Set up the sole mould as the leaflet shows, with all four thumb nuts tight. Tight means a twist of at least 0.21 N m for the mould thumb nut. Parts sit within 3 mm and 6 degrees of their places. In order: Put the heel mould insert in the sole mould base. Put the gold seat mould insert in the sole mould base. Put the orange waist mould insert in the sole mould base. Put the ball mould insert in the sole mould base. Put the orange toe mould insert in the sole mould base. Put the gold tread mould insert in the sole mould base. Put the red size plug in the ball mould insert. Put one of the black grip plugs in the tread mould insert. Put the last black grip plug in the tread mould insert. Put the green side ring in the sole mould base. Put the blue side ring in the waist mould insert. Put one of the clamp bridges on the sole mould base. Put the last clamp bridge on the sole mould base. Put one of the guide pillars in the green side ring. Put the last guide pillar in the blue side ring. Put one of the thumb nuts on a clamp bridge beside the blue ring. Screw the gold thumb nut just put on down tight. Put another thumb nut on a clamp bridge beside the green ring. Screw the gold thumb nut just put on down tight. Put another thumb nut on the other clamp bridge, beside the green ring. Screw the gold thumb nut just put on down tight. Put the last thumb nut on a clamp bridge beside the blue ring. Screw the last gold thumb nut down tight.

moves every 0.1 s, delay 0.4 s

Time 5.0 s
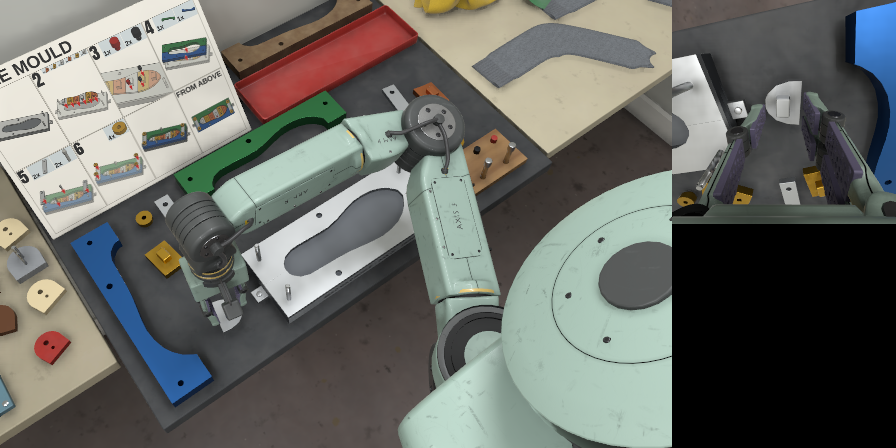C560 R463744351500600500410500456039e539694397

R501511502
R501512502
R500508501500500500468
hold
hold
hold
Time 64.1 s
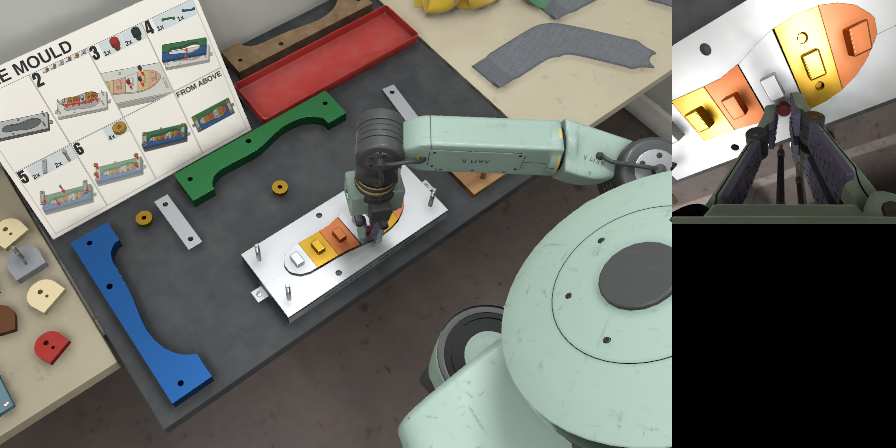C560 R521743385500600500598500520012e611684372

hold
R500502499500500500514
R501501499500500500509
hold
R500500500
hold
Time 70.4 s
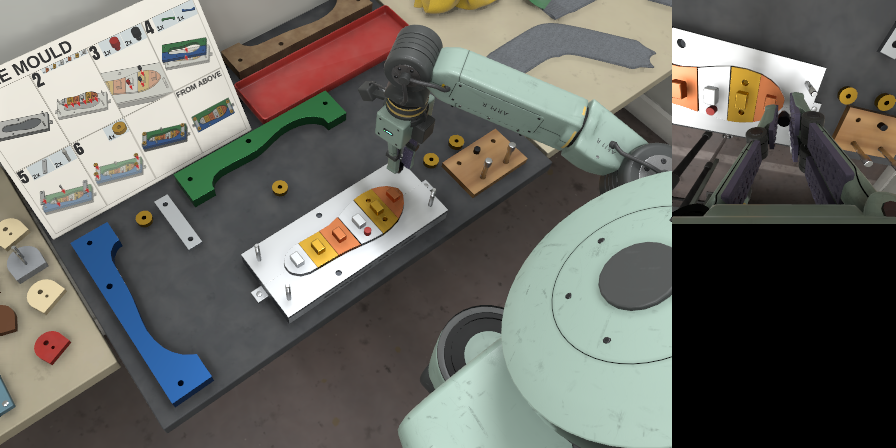C560 R531729410501600501561499579012e613686372

R497514499
R499507500
hold
hold
hold
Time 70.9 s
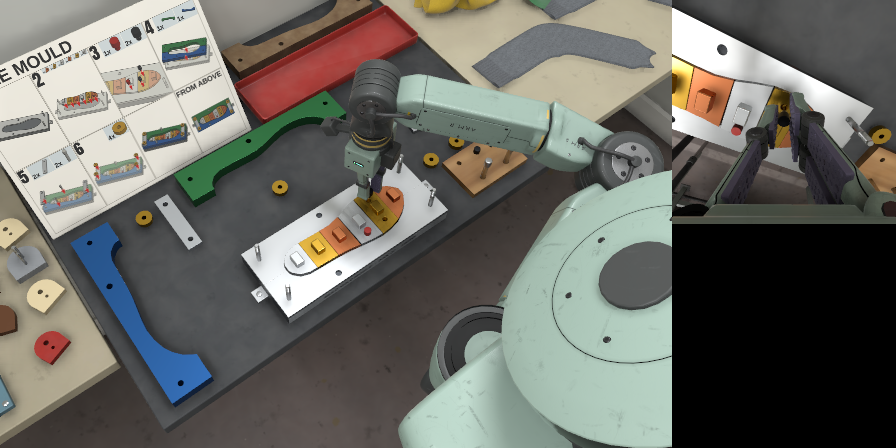C560 R520739404501600500547499588012e606690379

hold
R501502500
R501504500
R500505501
R500504501
R500503500
R500502499501500500500
R500503500
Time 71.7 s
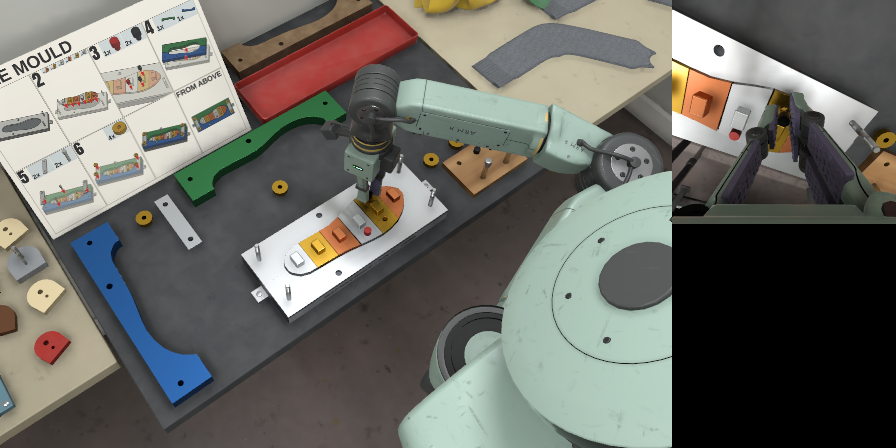C560 R520741404501600500548499588012e606691379

R500503500
R500502500
hold
hold
R500501500
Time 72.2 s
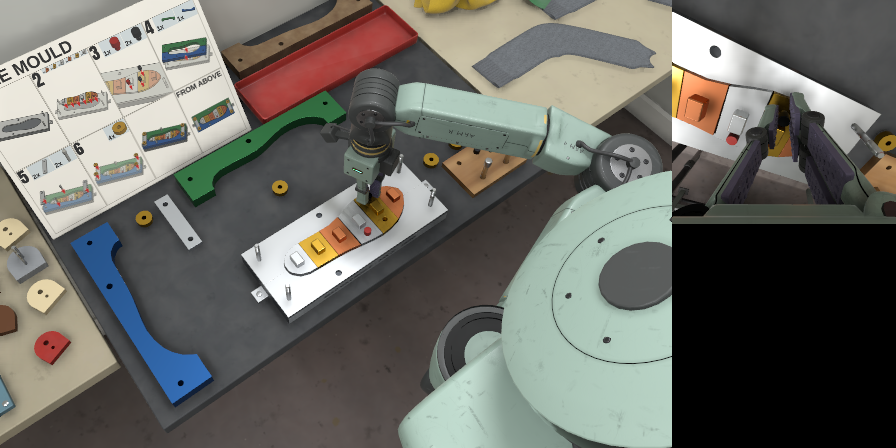C560 R520743404501600501548498588012e607691379

R500502500
R500503500
R500502500500500500515
R499501500500500500509
hold
R500500500
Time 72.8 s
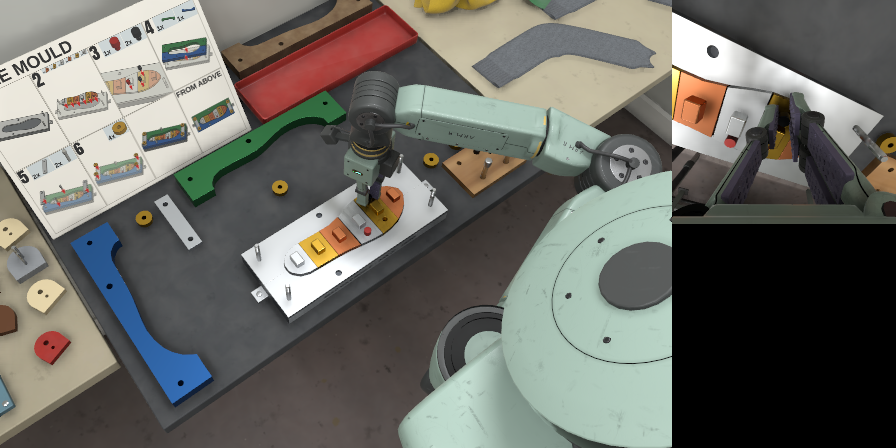C560 R520744404501600501548499588012e607692379

hold
hold
hold
R500490500e499500501
R500480501e498495500
R501472501500501500500
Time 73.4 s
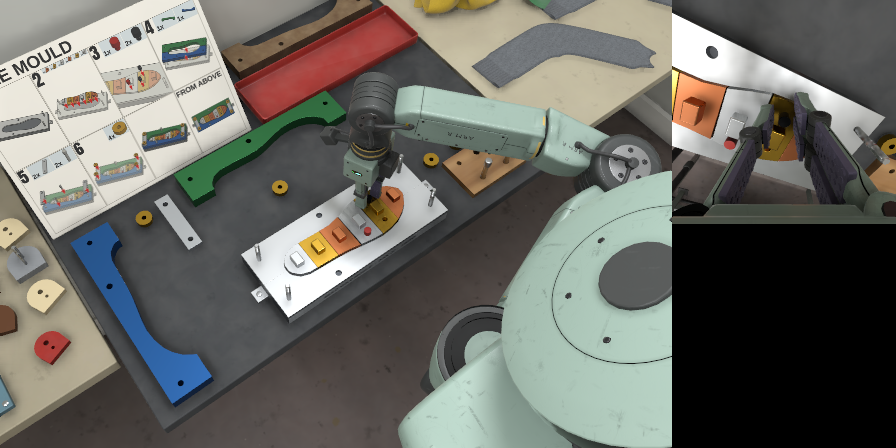C560 R520745404501600501548499588021e607692379

R506469503499504500509
R520474512499516500500
R535482521500529500500
R546489526500538500500
R551494530500543500500
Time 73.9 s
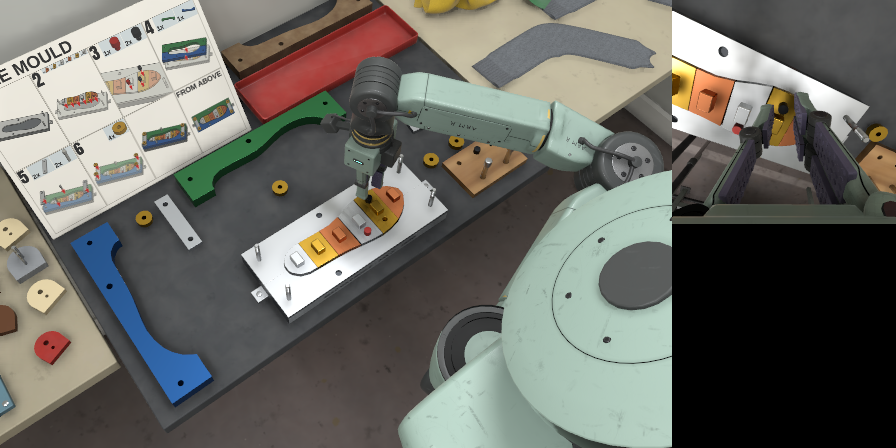C560 R521735404500600501549499587021e606690379

R551499531500544500500
R552503531500545500500
R552507531500544500500
R552512531500543500500
R547518527501538499500
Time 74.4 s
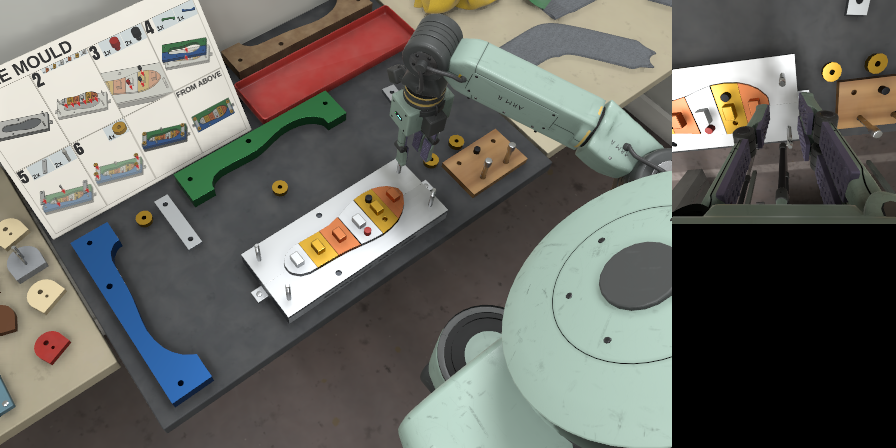C560 R540728415500600500587500549030e615684368

R540522522501532499500
R525526514501520500500
R511528506501509500500
R503525501
R499515499
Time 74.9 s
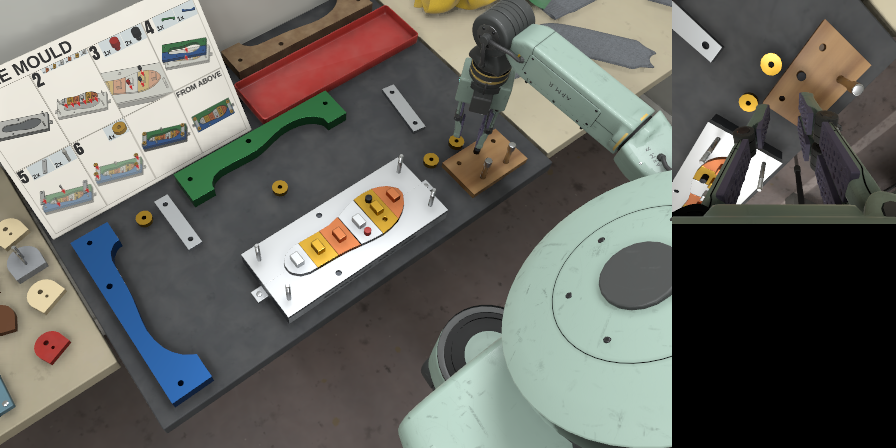C560 R570734432500600500594500465030e622683359

R499507499
hold
hold
hold
R499506499
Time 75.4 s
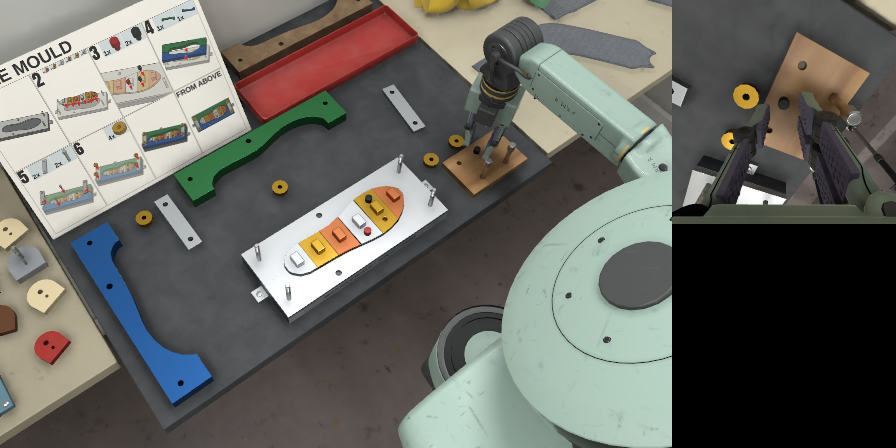C560 R575745434500600500588500453030e625688358

R499511499499500500500
R499511499
R500507499500500500470
hold
R500500500
hold
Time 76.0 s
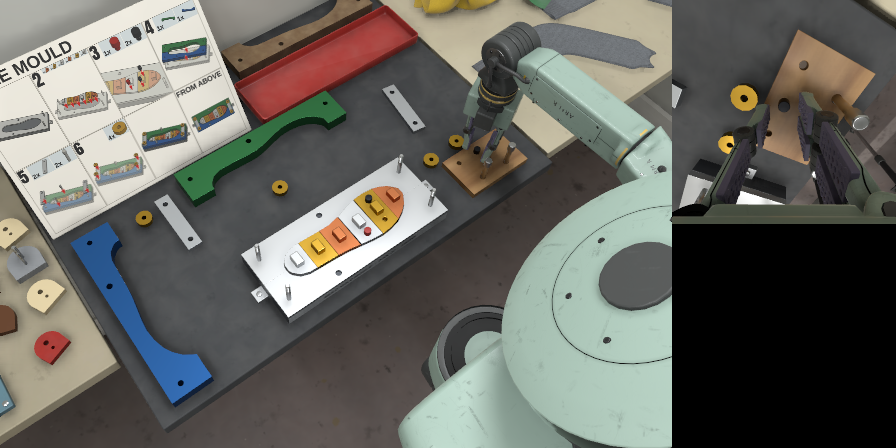C560 R575747434500600500588500453030e625689358

hold
hold
hold
hold
hold
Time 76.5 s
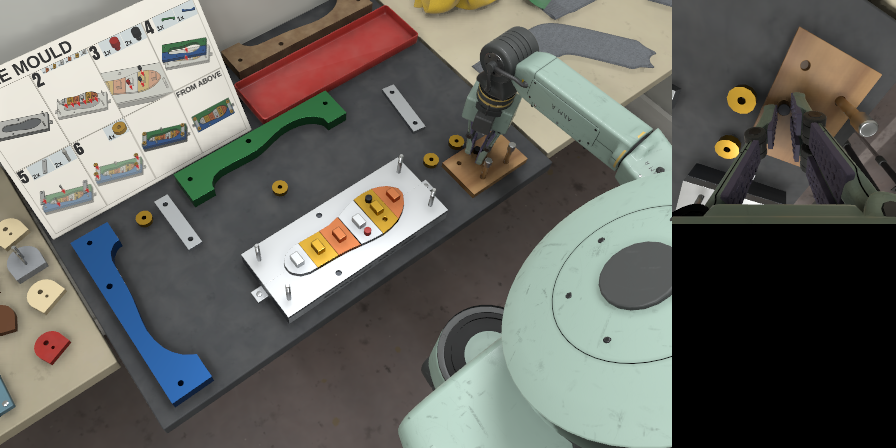C560 R575750433500600500588500453013e625690358

R500497500
R500493500
R500488501
R500484501
R500481499
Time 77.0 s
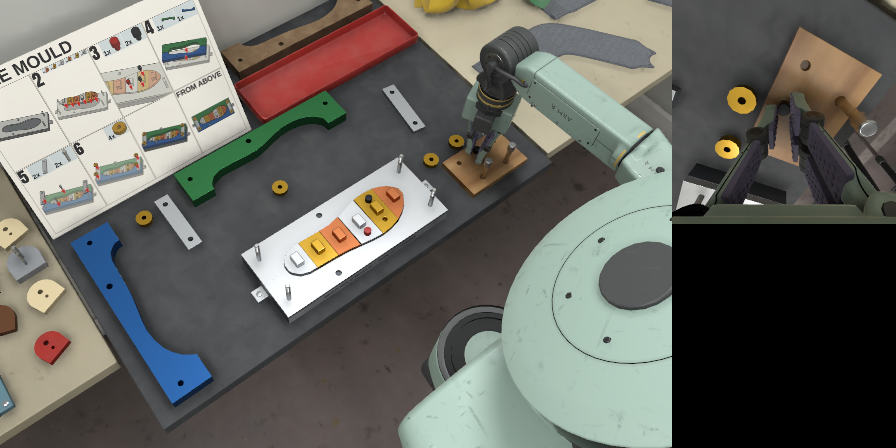C560 R575750433500600500588500453012e625690358

R501482499
R501489499
hold
hold
hold
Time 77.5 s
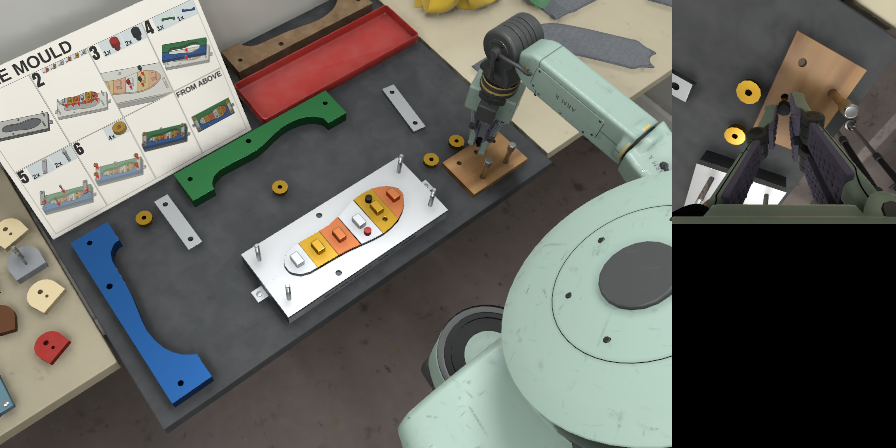C560 R574743433500600500588500453012e624687358

R493495494500497500500
R485488486500493500500
R475483475500488499500
R465483466499484499500e498493498
R457483459499481500500
R453484455499480500500
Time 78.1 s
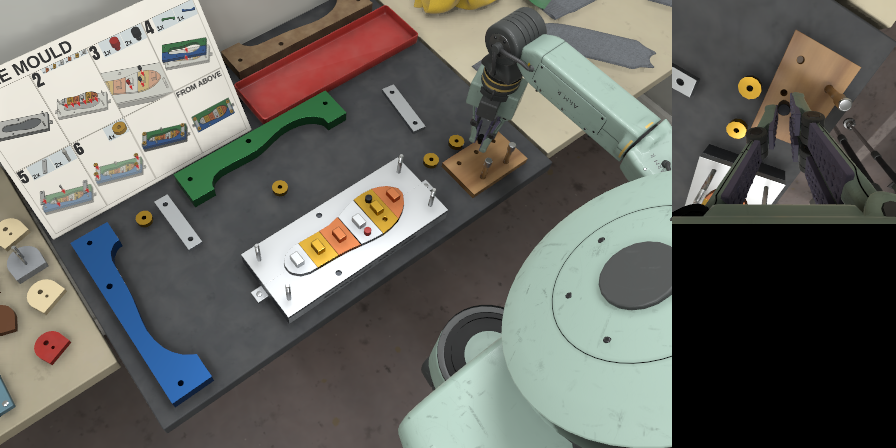C560 R574739432500600500589500455012e624685357

R452487453499479500500
R452492454499478500500
R454500458499479500500
R458508461499481500500
R472519473499487501500
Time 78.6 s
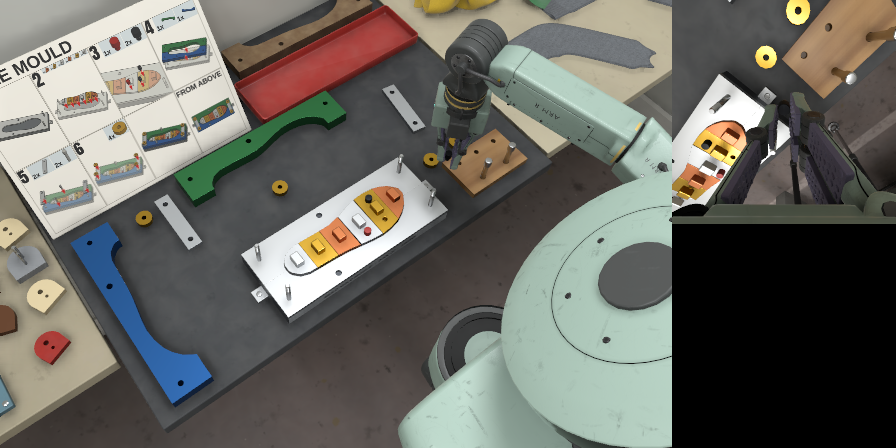C560 R554730414501600501599499483012e622680357

R484526484499493501500
R493524492499497501500
R498517498
R500509500
hold
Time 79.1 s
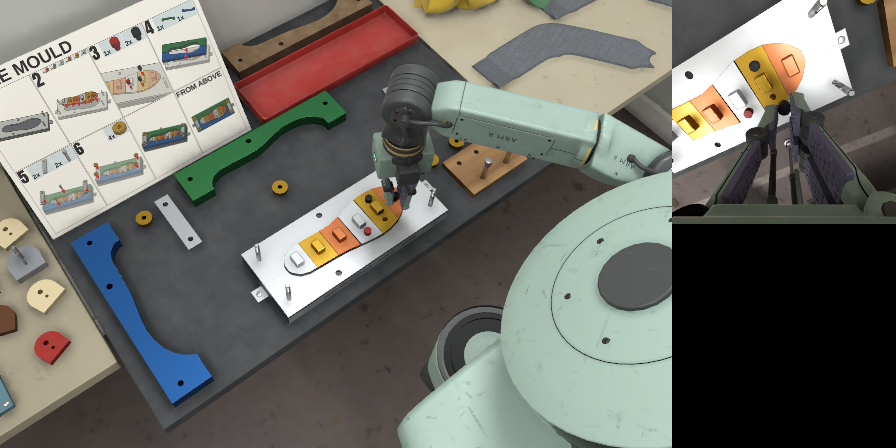C560 R531732394502600501598498518012e616678364

hold
hold
R500502500
R499504501
R499504501
